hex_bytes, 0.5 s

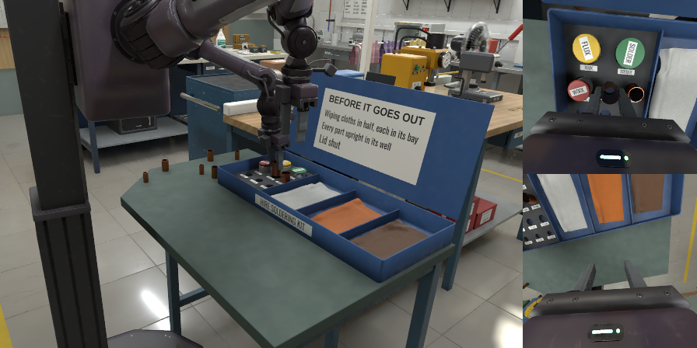R 82 280 951, -1 100 0, 49 0 -87, 53. L 65 497 1320, 14 98 11, 60 0 -80, 29. Base. Camera 562, 1 37 93, 100 -3 0

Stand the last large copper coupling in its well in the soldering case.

8008008008008008008457DF7FA85D800800800C13800800800
